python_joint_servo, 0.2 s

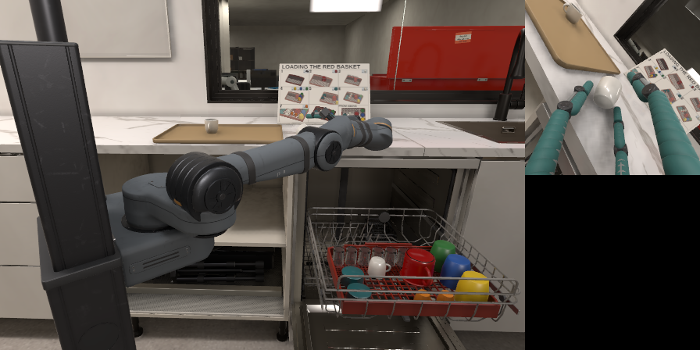R joints 76 -79 79 20 56 95 -34, 654 171 746, 11 99 -12, 4 12 99, 76. Torso joints 590. Base. Camera -113 -624 958, 55 77 -33, 81 -58 0
arm.servo_j([1.321, -1.381, 1.375, 0.340, 0.969, 1.661, -0.597])
arm.gripper.move(0.076)
torso.move(0.590)
base.move(0.000, 0.000, 0.000)

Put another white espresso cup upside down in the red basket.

arm.servo_j([1.318, -1.385, 1.380, 0.342, 0.976, 1.650, -0.598])
arm.gripper.move(0.036)
